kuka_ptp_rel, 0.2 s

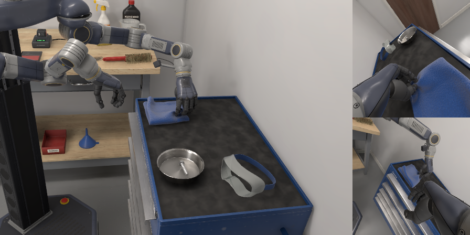R joints -80 68 60 109 -34 -115 -67, 366 82 128, 0 0 -100, 34 94 0, 29, tips 15 25 125, 21 68 125, 4 69 125, -12 69 121, -27 70 109. L joints 72 75 -82 85 95 -66 -36, 512 334 35, -1 0 -100, -74 68 1, 0, tips 21 -45 122, 31 -56 125, 5 -52 124, -13 -51 122, -28 -53 109. Torso joints 627. Camera 1102 -682 740, -43 73 -53, 83 55 8

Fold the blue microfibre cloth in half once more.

L: PTP_REL {A1 -0.86, A2 -0.06, A3 -0.01, A4 -0.41, A5 -0.34, A6 0.28, A7 0.42}
L: SET_middle({middle_x -0.3, middle_y 0.9, middle_z -0.4})
L: SET_ring({ring_x 0.0, ring_y 1.1, ring_z 0.0})
